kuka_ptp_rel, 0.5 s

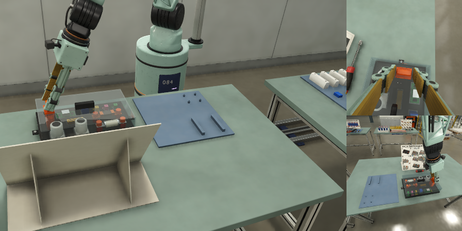R joints 45 32 107 -39 28 78, 546 -653 925, 0 -42 -91, -100 0 0, 53. Torso joints 5. Base. Camera 1671 -719 1617, -74 37 -56, 38 92 10

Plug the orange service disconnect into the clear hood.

PTP_REL {A1 2.63, A2 -3.03, A3 -9.95, A4 24.61, A5 16.48, A6 -25.16}
GRIP(70.2)
